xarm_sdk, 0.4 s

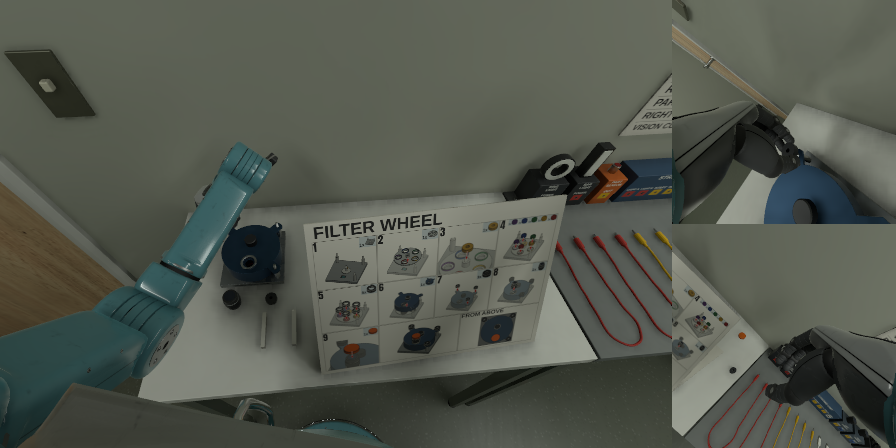R 468 -438 343, 0 0 -100, 92 39 0, 34, tips 15 22 125, 24 72 125, 6 71 125. L 498 335 81, 0 0 -100, -9 -100 0, 17, tips 16 -30 124, 23 -62 125, 6 -61 125. Base. Head 10 52. Camera 121 13 620, 60 11 -79, 18 -98 0
right.set_servo_cartesian([467.5, -438.3, 343.1, 179.8, -0.1, 112.7])
right.set_gripper_position(305)
right.move_thumb(15.2, 22.0, 124.6)
right.move_index(24.2, 71.7, 125.5)
right.move_middle(6.1, 71.2, 125.2)
left.set_servo_cartesian([497.9, 334.7, 80.8, -179.8, 0.1, -5.4])
left.set_gripper_position(149)
left.move_thumb(15.8, -29.8, 124.3)
left.move_index(23.5, -61.7, 125.5)
left.move_middle(5.7, -61.5, 125.3)
base.move(0.0, 0.0, 0.0)
head.move(10.3, 52.1)

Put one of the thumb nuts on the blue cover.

right.move_thumb(15.4, 22.1, 124.3)
right.move_index(23.8, 71.6, 125.2)
right.move_middle(6.2, 71.0, 125.2)
left.set_servo_cartesian([497.9, 334.9, 72.1, -179.8, 0.0, -5.4])
left.set_gripper_position(17)
left.move_thumb(14.7, -43.8, 120.3)
left.move_index(22.4, -54.8, 123.5)
left.move_middle(5.5, -53.8, 122.3)
